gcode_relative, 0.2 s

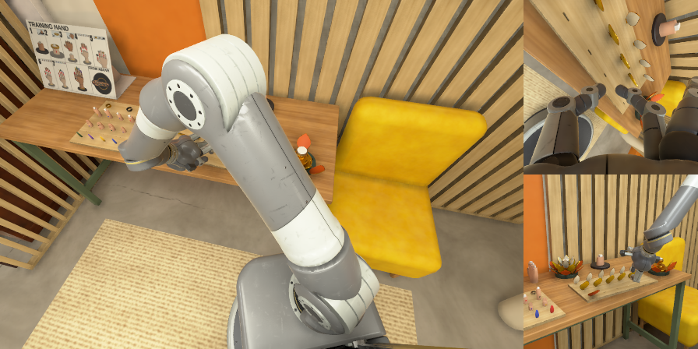R 573 248 103, 48 -47 -74, 28 -71 64, 15, tips 0 -20 175, 30 124 157, 0 18 178, -30 125 157. Base. Head -10 56. Camera 10 144 771, 55 -10 -83, -17 -98 0

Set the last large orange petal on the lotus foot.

G91 G1 X10.5 Y51.4 Z0.4 A-2.3 B-0.6 C7.4 S15.2
